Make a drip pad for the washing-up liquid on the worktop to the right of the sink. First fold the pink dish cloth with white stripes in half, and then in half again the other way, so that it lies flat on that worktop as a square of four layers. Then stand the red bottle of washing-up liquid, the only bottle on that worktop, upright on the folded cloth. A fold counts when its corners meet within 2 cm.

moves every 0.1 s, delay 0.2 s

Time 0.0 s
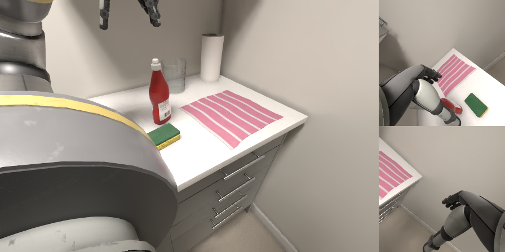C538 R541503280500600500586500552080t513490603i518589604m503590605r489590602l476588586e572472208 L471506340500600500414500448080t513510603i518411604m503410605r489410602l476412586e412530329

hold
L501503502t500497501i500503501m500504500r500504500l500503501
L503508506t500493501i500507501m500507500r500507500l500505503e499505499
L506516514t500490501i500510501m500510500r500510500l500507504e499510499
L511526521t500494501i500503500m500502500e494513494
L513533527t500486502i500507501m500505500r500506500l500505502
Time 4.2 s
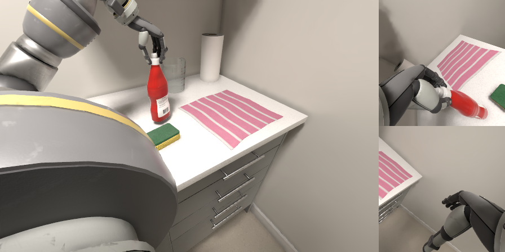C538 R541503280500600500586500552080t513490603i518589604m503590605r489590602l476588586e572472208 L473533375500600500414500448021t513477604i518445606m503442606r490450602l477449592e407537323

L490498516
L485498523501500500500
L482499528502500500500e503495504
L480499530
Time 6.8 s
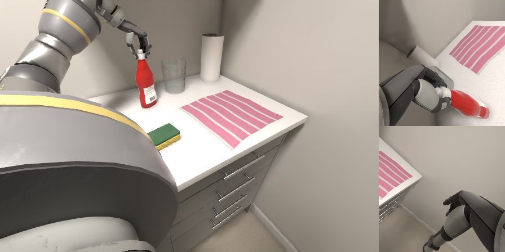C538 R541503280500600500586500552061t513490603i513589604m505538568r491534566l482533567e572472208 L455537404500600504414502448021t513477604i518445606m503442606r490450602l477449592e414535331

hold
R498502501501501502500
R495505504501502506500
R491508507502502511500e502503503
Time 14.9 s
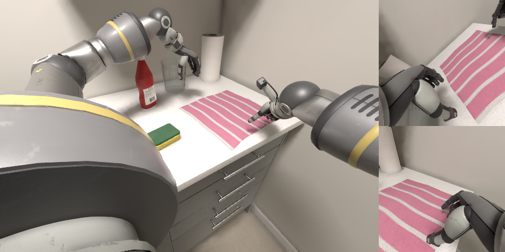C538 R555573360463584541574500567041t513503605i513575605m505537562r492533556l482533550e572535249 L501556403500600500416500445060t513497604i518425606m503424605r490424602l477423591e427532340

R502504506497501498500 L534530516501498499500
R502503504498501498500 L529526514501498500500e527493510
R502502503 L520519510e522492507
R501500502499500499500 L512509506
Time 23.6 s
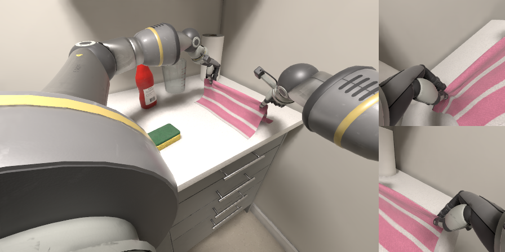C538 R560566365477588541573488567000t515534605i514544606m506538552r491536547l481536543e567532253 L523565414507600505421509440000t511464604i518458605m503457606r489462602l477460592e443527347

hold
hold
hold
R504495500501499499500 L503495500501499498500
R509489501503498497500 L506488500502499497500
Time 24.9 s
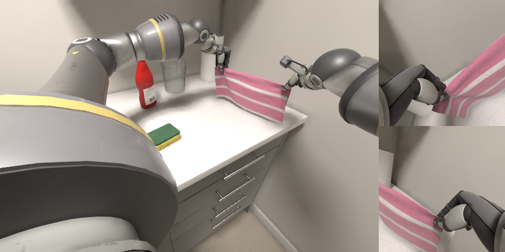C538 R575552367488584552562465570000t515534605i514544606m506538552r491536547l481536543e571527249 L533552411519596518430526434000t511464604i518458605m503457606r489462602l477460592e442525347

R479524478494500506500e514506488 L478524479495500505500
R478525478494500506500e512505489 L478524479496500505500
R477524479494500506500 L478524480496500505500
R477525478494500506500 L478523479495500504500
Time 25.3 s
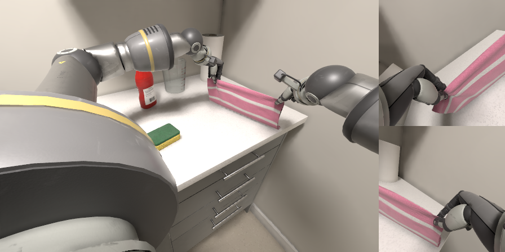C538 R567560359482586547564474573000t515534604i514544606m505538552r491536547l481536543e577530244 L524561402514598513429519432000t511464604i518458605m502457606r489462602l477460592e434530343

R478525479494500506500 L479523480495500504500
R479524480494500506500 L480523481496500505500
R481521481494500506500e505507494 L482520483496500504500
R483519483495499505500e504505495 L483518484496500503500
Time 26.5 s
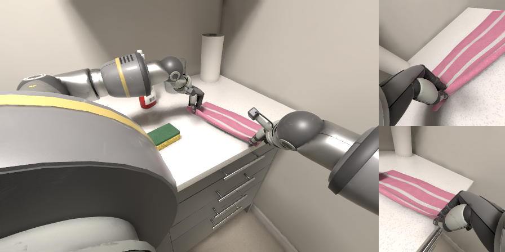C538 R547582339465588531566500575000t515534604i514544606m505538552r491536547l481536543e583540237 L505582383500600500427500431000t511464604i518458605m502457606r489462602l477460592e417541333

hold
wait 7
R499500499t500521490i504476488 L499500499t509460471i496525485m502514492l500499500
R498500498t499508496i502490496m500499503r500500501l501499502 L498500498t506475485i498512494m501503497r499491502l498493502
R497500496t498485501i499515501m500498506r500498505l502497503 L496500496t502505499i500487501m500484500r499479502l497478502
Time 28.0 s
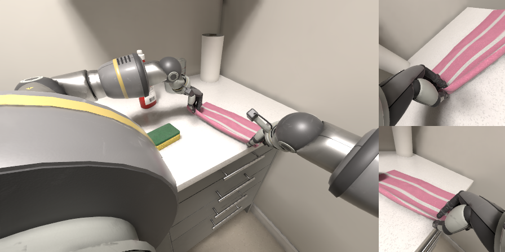C538 R545582338465588531566500575010t514523605i514555607m506536558r492535551l482533546e584540236 L503582382500600500427500431009t512468603i520448606m503444606r488443604l474442594e416542331

R487499488r500500502l500500501e501511496 L488499488t500502500i499499500m500498500l501496499
R488496489e501510497 L488496489
R490492491 L490492491
R494485495 L494488494r500499500
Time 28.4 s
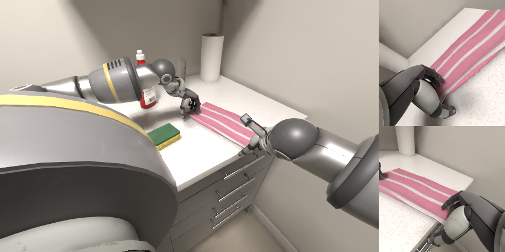C538 R541582333465588531566500575041t513503604i513576605m506536562r492534555l482533549e584543235 L499582377500600500427500431051t512493604i518428605m503429605r490431602l477428592e411545327

R497482498500498499500 L498486497
R497484503500495495500 L503485499500503500500
R496488507501491491500 L507485500500507500500
R494494509501488489500 L511491501500511500500
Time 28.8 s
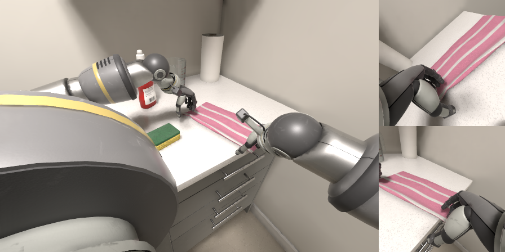C538 R538575331466589530565499576040t513503604i513576605m506536563r492534556l482533550e585540235 L496576374500600500427500432050t512492605i517429605m503429605r490429602l477427592e410546325

R494499510501487488500 L514498501500514500500
R495500511501487487500e493487508 L515501501500515500500
R494501510502487486500e493487508 L515501501500516499500
R494500510502486487500e494494507 L515500500500516499500
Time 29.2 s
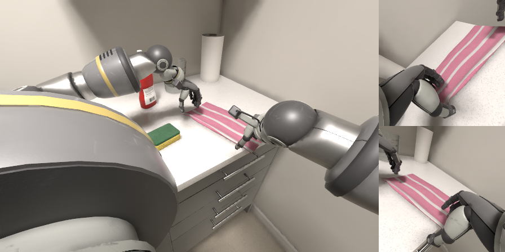C538 R536573334475593527551489585040t513503604i513576605m506536563r492534556l482533550e583536238 L500573375500600500418500443050t512492605i517429605m503429605r490429602l477427592e412545328

R494501510501486487500e494505507 L515501500500515500500
R495500510501487487500e493504507 L516501501500515500500
R494501510501487487500e493498507 L515501501500515500500
R494501510502487487500e493502507 L515500500500515500500
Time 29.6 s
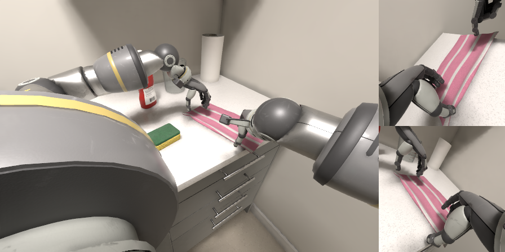C538 R534574339489596525529479593040t513503604i513576605m506536563r492534556l482533550e580534242 L507574375500600500406500465050t512492605i517429605m503429605r490429602l477427592e417542332

R495501510502487487500e493505506 L515501500500515500500
R494501510501486487500e493503506 L516501501500515500500
R494500509501486487500e493506506 L515501501500515500500
R494501509502487487500e493503506 L515501500500516500500
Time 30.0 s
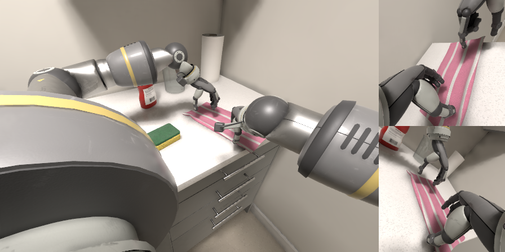C538 R532574343503596527505473596040t513503604i513576605m506536563r492534556l482533550e576535245 L514574375500600500401500487050t512492605i517429605m503429605r490429602l477427592e423538337

R495502510502487487500e493503506 L515501500500516500500
R494501510501486487500e492505507 L515500500500515500500
R494501509501486487500 L515501501500515500500
R495501509502487487500 L515501501500515500500
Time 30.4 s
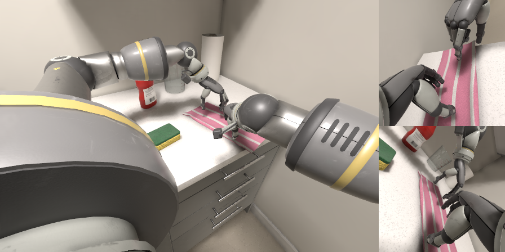C538 R530574347517594531479473594040t513503604i513576605m506536563r492534556l482533550e573536248 L521574375500600500401500511050t512492605i517429605m503429605r490429602l477427592e431533342

R494501509502487487500e492503506 L515501500500515500500
R494501509501487487500e492504506 L515501500500515500500
R495502509501486487500e491503506 L515501501500515500500
R495502510502486486500e492504506 L515501501500515500500
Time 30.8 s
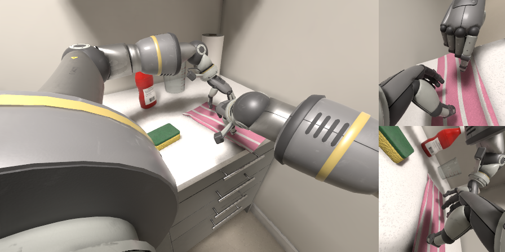C538 R528575352528588537455478587040t513503604i513576605m506536563r492534556l482533550e570536250 L527574375500600500406500534050t512492605i517429605m503429605r490429602l477427592e440528346

R494502509502487487500e491501506 L515500500500515500500
R495502509501487487500e491503506 L515501500500515500500
R496500509501487487500e491502505 L514500500500514499500
R495501507501489490500 L510501500500511500500
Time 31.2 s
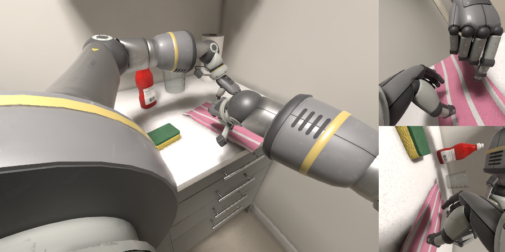C538 R525575356537581546435487575040t513503604i513576605m506536563r492534556l482533550e566538253 L534575376500600500416500555050t512492605i517429605m503429605r490429602l477427592e452524349

R498501505501492492500 L507500501500507500500
hold
R499500501 L501500500500501500500
R499500500500500500500
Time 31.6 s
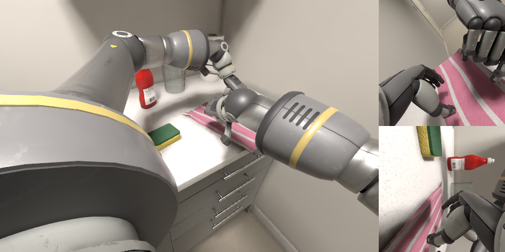C538 R524576360541573554422498562040t513503604i513576605m506536563r492534556l482533550e563537255 L539575376500600500427501569050t512492605i517429605m503429605r490429602l477427592e461523350

hold
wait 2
L499500500
hold
hold
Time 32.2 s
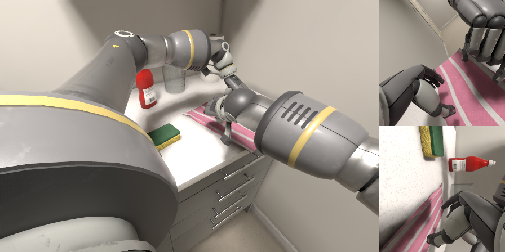C538 R524576360541573554422499562040t513503604i513576605m506536563r492534556l482533550e563537255 L539575376500600500428500569050t512492605i517429605m503429605r490429602l477427592e461523350

hold
R501509502500499499500t500504500i500497500e498511500 L500508502t500496500i500504500m500503500r500503500l500503500
R502517504500498498500t500506500i500496500e496520501 L501517503t500495500i500505500m500505500r500505500l500505500
R502520504i500496500 L502521504500501500500t500495500i500505500
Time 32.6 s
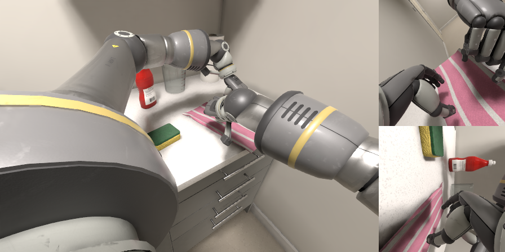C538 R524576360542573554422499562040t513503604i513576605m506536563r492534556l482533550e563537255 L539575376500600500427500569050t512492605i517429605m503429605r490429602l477427592e461523350

R502519503500499499500t500504500i500496500 L502519503t500496500i500505500m500505500r500505500l500504500
R500514501t500504500i500496500 L501514501t500496500i500505500m500505500r500505500l500505500
R499509501t500504500i500496500e497511499 L500509500t500496500i500505500m500505500r500505500
Rt500504500i500495500 L500505500t500496500i500505500m500505500r500505500l500505500
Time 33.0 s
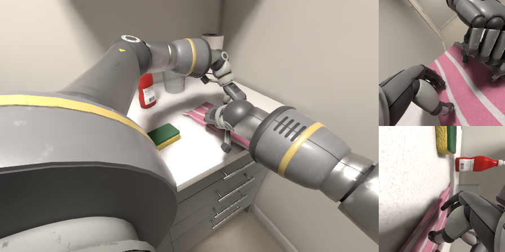C538 R524584361542573555420500560032t513509604i513570605m506536563r492534556l482533550e561544255 L539584377500600499428500569038t513487605i517436605m503435605r490435602l477433592e463525351

R500502500t500504500i500495500 Lt500496500i500505500m500505500r500505500l500505500
Rt500504500i500495500 Lt500496500i500505500m500505500r500505500l500505500
Rt500504500i500495500 Lt500495500i500505500m500505500r500505500l500505500
Rt500504500i500494500 Lt500495500i500505500m500505500r500505500l500505500
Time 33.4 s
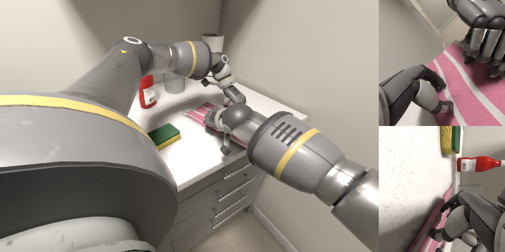C538 R524586362542572555420500560025t512513604i512565605m506536563r492534556l482533550e560547255 L540585377500600500428501569029t513483605i517442605m504441605r490441602l477439592e464526351

Rt500504500i500494500 Lt500495500i500505500m500505500r500505500l500505500
Rt500504500i500494500 Lt500494500i500505500m500505500r500505500l500505500
Rt500504500i500494500e499506499 Lt500494500i500505500m500505500r500505500l500505500
Rt501504500i501493500 Lt500494500i500506500m500505500r500505500l500505500
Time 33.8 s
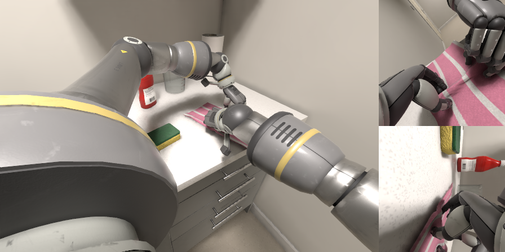C538 R524586361542572555420500560017t512518604i512559606m506536563r492534556l482533550e560547255 L540585377500600500428500569017t513478605i517448605m504448605r490448602l477446592e464526351

Rt501504500i501493500 Lt500494500i500506500m500505500r500505500l500505500
Rt501504500i501493500 Lt500494500i500506500m500505500r500505500l500505500
Rt500504500i501493499 Lt500494500i500506500m500505500r500505500l500505500
R500500500t500504500i501493499 Lt500493500i500507499m500505500r500506500l500506500
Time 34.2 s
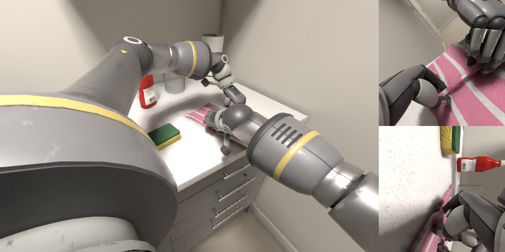C538 R524586362542572555420500560009t512522604i513552606m506536563r492534556l482533550e560549255 L540585377500600500428501569005t512472605i517454606m504454605r490454602l477452592e464526351

Rt500504500i501493500 Lt500492499i500507498m500506500r500506500l500506500
Rt500504500 Lt500496499m500506499
Rt500505500i501495499 Lt501485495i499508497m500504498
Rt500505500i501494498 Lt504467485i498517492m501508495
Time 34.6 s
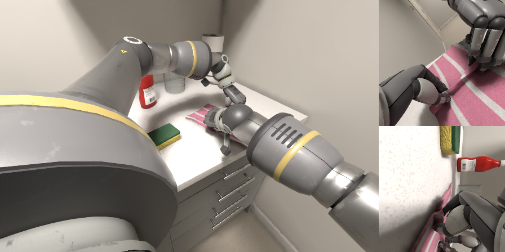C538 R524586361542572555420500560002t512526604i514546606m506536563r492534556l482533550e560549255 L540585377500600500428501569001t512471606i518457606m503457606r490460603l477458592e464526351

Rt500505500 Lt507454471i497524486m501512492
Rt500506500 Lt508452466i497527483m501514491
Rt500507499 Lr500501500
Rt501508499 Li496528483
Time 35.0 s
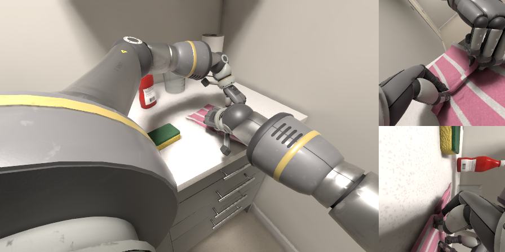C538 R524586361542572555420500560000t512529605i514543605m506536563r492534556l482533550e560549255 L540585377500600500428501569000t513468605i518457606m504458606r490461602l477460592e464526351

Rt502512496i501492497m500500499
Rt504528487i505475487m500500498r500500498l501500499
Rt507541473i509462472m500500497l501500498
Rt509545468i511459466m500500497r500500497
Rm500500497l500500498
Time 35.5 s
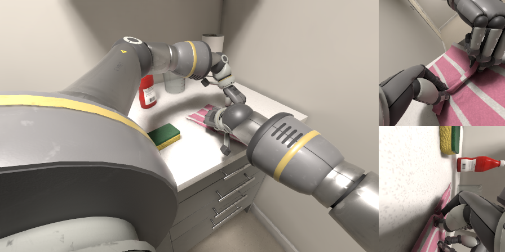C538 R524585361542572555420500560000t511532605i514544606m506536561r492534555l482533549e560549255 L540585377500600500428501569000t513467605i518456606m504458606r490462603l477460592e464526351

Ri511459465m500500497r500500498l500500498
Rt509544468r500500498
Rm500500497r500500498l500500498
Rr500500498
Rm500500497r500500498l500501498
Rr500500498
Rm500501498r500501498l500501498
hold
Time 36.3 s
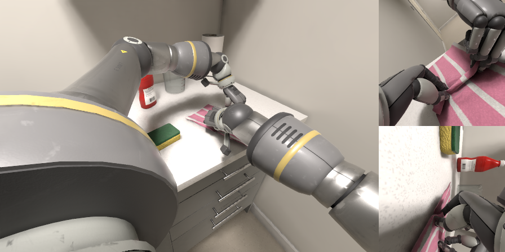C538 R524585361542572555420500560000t511533605i514545606m506537554r492534549l482534544e560549255 L540585377500600500428501569000t513467605i519456606m503457606r490462603l477460592e464526351

Rm500501499r500501499l500501499
Rr500501499
hold
hold
Rr499501499
hold
hold
hold
hold
Lt508456468
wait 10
Ri511457465
hold
hold
hold
hold
hold
hold
hold
R500496501 L500497500
R500490501 L499490500
R499482500501499500500 L498482500
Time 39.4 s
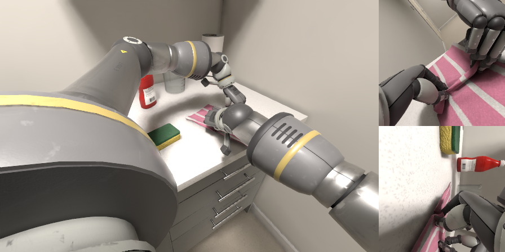C538 R524585361542572555420500560000t511534604i514545606m506538553r491536547l482535543e560549255 L540585377500600500428501569000t512466605i519456606m503457606r490462603l477460592e464526351

R497476498501498500500 L497476500501498501500
R495471496501496501500 L492471499502495503500
R492469495501493502500 L488468498503493503500
R492471495502493502500e507480498 L488471498503494503500
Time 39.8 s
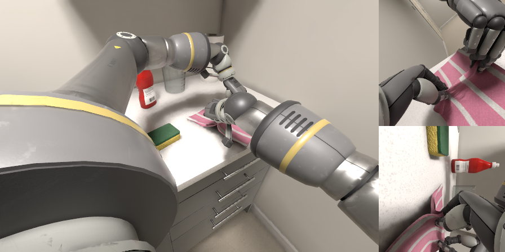C538 R523575361539572557418499558000t511534604i514545606m506538553r491536547l482535543e562543255 L537574377498600501426498567000t512465604i519456606m503457606r490462603l477460592e460522350

R493479496501495501500e506477498 L491479499502495503500
R497489498500497501500e503486500 L495490500
hold
R500500500
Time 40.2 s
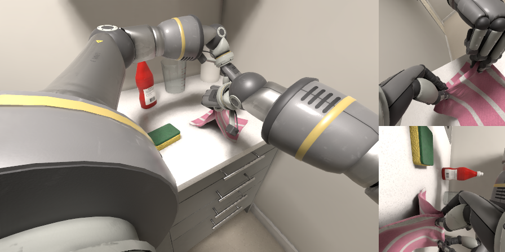C538 R520566359534572561414497551000t511534604i514545606m506538553r491536547l482535543e564537255 L534565377495600504421493561000t512465604i519456606m503457606r490462603l477460592e455520349

hold
L500499500
hold
R500500500i511457465 L499500500500499500500
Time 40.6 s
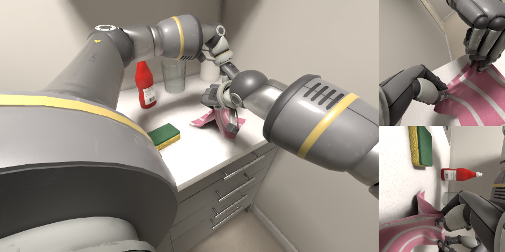C538 R520565359533572561414496551000t511534604i514545606m506538553r491536547l482535543e564536254 L533565376495600504421493561000t512465604i519456606m503457606r490462603l477460592e454520349

R497497499501497500500 L496497500501497501500
R493492497501494501500 L490492500501494502500
R490486495500489502500e503489498 L483486500501490503500
R487482494501485502500e503483498 L477482500502486504500i495529483
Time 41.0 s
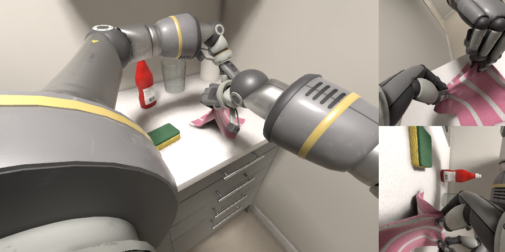C538 R518563359530572563412495547000t511534604i514545606m506538553r491536547l482535543e565535254 L531563376493600505418492557000t512465604i519456606m503457606r490462603l477460592e451520348

R484479494502484502500e502484499 L473480500503484504500
R483480494501483503500e499491500 L471481499502483505500
R484484494500482503500e496498502 L471485499501483505500
R484488494500482502500e494503504 L471488499501483504500
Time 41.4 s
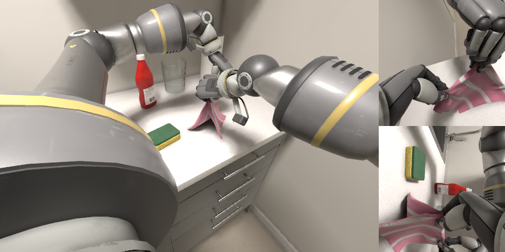C538 R511555356512571569403492525000t511534604i514545606m506538553r491536547l482535543e565529254 L519555376486599505408485536000t512465604i519456606m503457606r490462603l477460592e440523346

R484492494501483502500e493505505 L472491498501483503500
R489497495501485501500e494505504 L477495498501485503500
R500504496500488500500e498505502 L490503498500489501500
R511512497500493500500e504504498 L504511499500493499500
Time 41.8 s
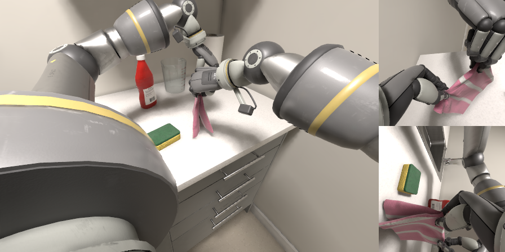C538 R505551354494571570401489502000t511534604i514546606m506538553r491536547l482535543e563530255 L508551376480598503403480514000t512465604i519456606m503456606r490462603l477460592e433528343

R523519498500497499500e509505494 L518518499500496498500
R529522498500499497500e511509493 L526522499500499496500
R530524498e511512493 L529524498499500495500
R530524499499500498500e510513493 L530525499499500495500
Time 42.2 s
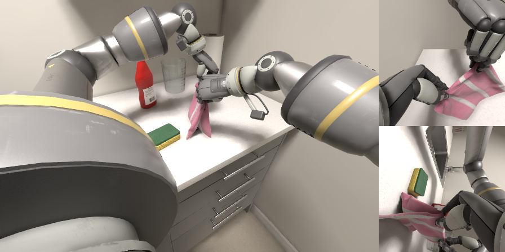C538 R511557353488571570401491493000t511535604i514546606m506538553r491536547l482535543e565532254 L512556375482598501402482505000t512464604i519456606m503456606r490462603l477460592e431531342

R530523498499500497500e508513493 L531524499500500495500
R530523498500500497500e507513493 L530523498500500495500
R529522498500500497500 L528522499500500495500
R528522498500500497500 L527522499500500495500
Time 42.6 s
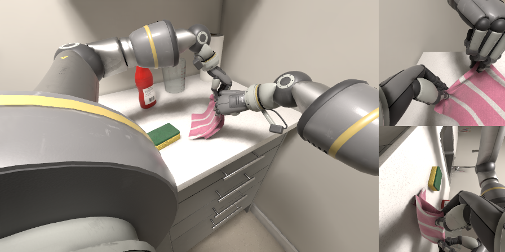C538 R524567352491572569400494493000t511535604i514546606m506538553r491536547l482535543e569538251 L525567374489599500401489505000t512464604i519456606m503456606r490462603l477460592e436528344

R525519499 L525520499500500495500
R522517499500500498500 L522517499500500496500
R519515498499500498500 L519515499500500496500
R516513499 L516513500500500497500
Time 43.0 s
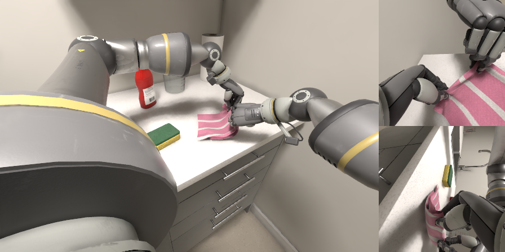C538 R536576352493572569400497493000t511535604i514546606m506538553r491536547l482535543e571543249 L537576373496600500400496505000t512464604i519456606m503456606r490462603l477460592e443525347

R511509499500500499500 L511509500500500498500e510503503
R507505500 L506505500
R503502500500500499500 L502502500
hold
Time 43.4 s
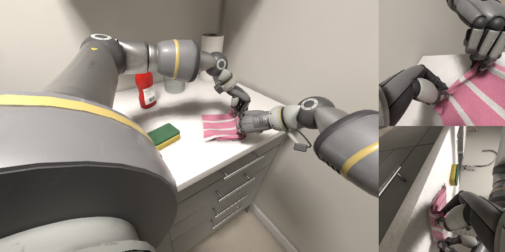C538 R542582351494572569400499492000t511535604i514546606m506538553r491536547l482535543e571546248 L543581373500600500400500505000t512464604i519456606m503456606r490462603l477460592e449524348

hold
hold
hold
Ri511457465
hold
hold
hold
hold
hold
hold
hold
hold
hold
hold
hold
Ri511457465
hold
hold
hold
hold
hold
hold
hold
hold
hold
hold
Ri511457465
hold
hold
hold
hold
hold
hold
hold
hold
hold
hold
Ri511457465
hold
hold
hold
hold
hold
hold
hold
hold
hold
hold
Ri511457465
hold
hold
hold
hold
hold
hold
hold
hold
hold
hold
Ri511457465
hold
hold
hold
hold
hold
hold
hold
hold
hold
hold
hold
Ri511457465
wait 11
Ri511457465
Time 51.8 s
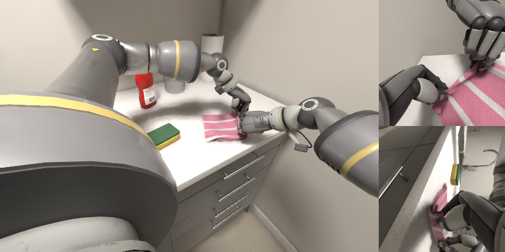C538 R543582351495572569400500493000t511535604i514546606m506538553r491536547l482535543e571546248 L544581373500600500400500505000t511463604i519456606m503455607r490462603l477460592e449524348

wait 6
R497494500500500501500 L497494500
R493487500500500502500 L493487501500500501500
R488479500500500503500 L488479501500500503500
R485474500500499504500e501487501 L485474501500499504500
R484471500500499505500e501483502 L483471501500499504500
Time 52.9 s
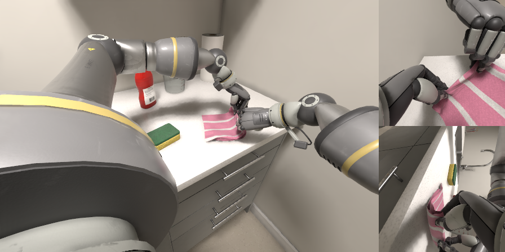C538 R540577352493572569400497493000t511535604i514546606m506538553r491536547l482535543e571545248 L541576373498600500400498505000t511463604i519456606m503455607r490462603l477460592e447524348

R482470500500499505500i511457465e501481502 L481470501500500504500
R478469501501499506500e499483503 L478469501500500505500
R475469501501499507500e496487503 L475468502500499507500
R474468501500499508500 L472467502500499507500
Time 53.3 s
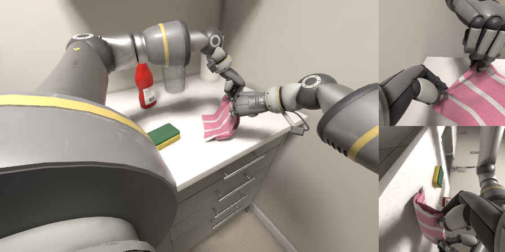C538 R533565352487571569401491491000t511535604i514546606m506538553r491536547l482535543e571538249 L533565373493600500400493504000t511463604i519456606m503455607r490462603l477460592e443524347

R473469501500499508500e494488505 L471468501501499507500
R472475501500499508500e495488505 L471475502500499507500
R473483501500499508500e494494504 L472483502500499507500
R473489501500499508500e492502505 L472489502500499507500
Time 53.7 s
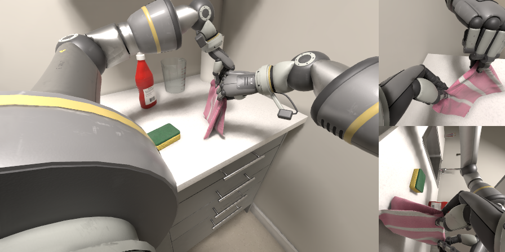C538 R521551353478569569403479490000t511535604i514546606m506538553r491536547l482535543e569533251 L521551374483599501402483502000t511463604i519456606m503455607r490462603l477460592e439524345

R473493501501499508500e492506505 L472493501500499507500
R473495501501499508500 L473495502500499507500
R474496501500499508500 L474495502500499507500
R480497501500499506500 L479495502500499506500
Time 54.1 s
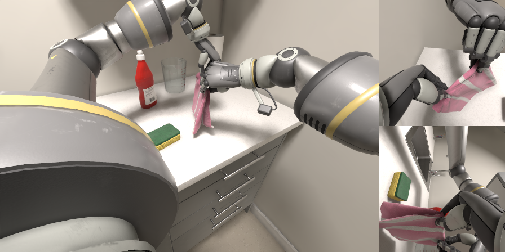C538 R509547353469565569406468489000t511535604i514546606m506538553r491536547l482535543e566532254 L509547375473596500404473501000t511463604i519456606m503455607r490462603l477460592e435526344

R486497500500499504500 L485497501500500504500
R493499500500500502500i511456465 L492499500500500502500
R498500500500500501500
hold
